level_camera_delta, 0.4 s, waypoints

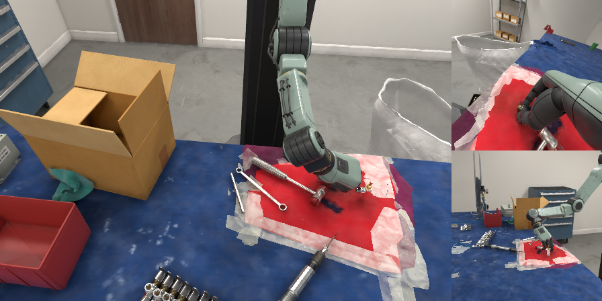R 297 662 520, 4 94 34, 99 1 -12, 6, tips 22 37 148, 21 70 150, 8 52 80, -13 50 71. Camera 681, 0 73 69, 100 0 0

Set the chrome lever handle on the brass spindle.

R502494502500500499495t501528490i505475489m500501497r500501497
